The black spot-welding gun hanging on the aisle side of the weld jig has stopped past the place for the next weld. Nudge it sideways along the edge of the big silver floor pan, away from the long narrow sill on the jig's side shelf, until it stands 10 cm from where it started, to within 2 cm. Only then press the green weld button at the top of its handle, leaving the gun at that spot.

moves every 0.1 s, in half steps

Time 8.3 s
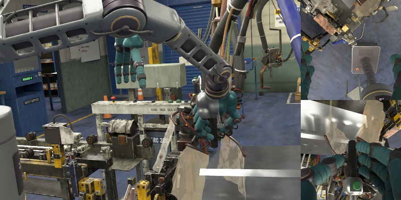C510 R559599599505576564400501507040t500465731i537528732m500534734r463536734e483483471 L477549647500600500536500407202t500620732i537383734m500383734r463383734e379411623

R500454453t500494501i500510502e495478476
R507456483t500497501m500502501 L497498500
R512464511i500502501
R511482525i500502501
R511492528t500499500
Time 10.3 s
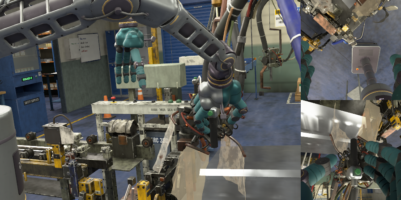C510 R560589588505577564400501507071t500449732i537549735m500549735r463549735e480473460 L477550647500600500536500407202t500620732i537383734m500383734r463383734e380411623

R499460417t500481500i500518500m500518500r500518500
R505464432t500480500i500518500m500518500r500518500
R509468447t500480500i500518500m500518500r500518500
R507474460t500480500i500518500m500519500r500518500
R502480474t500480500i500518500m500519500r500518500
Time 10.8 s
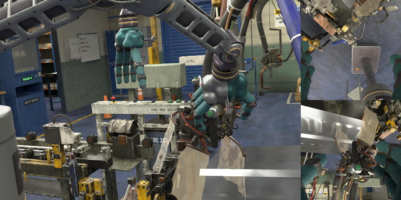C510 R561580569505577564400500507132t500419732i537579735m500579735r463580735e476468448 L478550646500600500536500407202t500620732i537383734m500383734r463383734e380411623

R502486484t500481500i500518500m500518500r500518500
R500490493t500481499i500518499m500518499r500518499
Rt500482499i500518499m500516499r500518499
R497496500t500481500i500517500m500517500r500516500
Rt500484500i500508501m500509501r500508501
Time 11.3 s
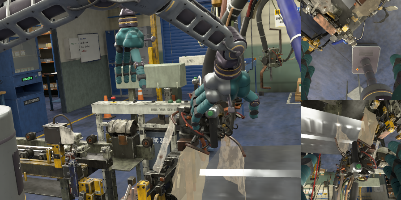C510 R561579566504577564400500507182t500394732i537605735m500605735r463606734e476468447 L477549646500600500536500407202t500620732i537383734m500383734r463383734e380411623

Rt500492501i500508500m500509500r500508500
Rt500496500
hold
hold
Rt500499500
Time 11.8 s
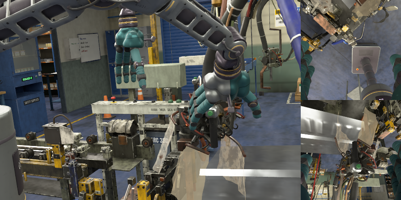C510 R561579567504577564400500506202t500381732i537617734m500617735r463617734e476468447 L477549646500600500536500407202t500620732i537383734m500383734r463383734e380411623

hold
hold
hold
hold
hold
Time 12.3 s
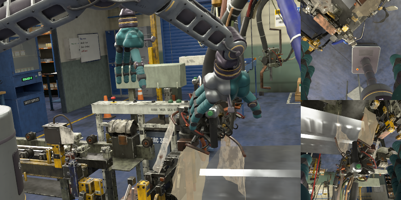C510 R561579567504577564400500506202t500381732i537617734m500617735r463617734e476468447 L477550646500600500536500407202t500620732i537383734m500383734r463383734e380411623

hold
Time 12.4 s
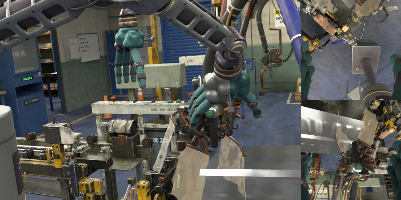C510 R561579567504577564400500506202t500381732i537617734m500617735r463617734e476468447 L477550646500600500536500407202t500620732i537383734m500383734r463383734e380411623

hold
hold
hold
hold
hold
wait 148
done
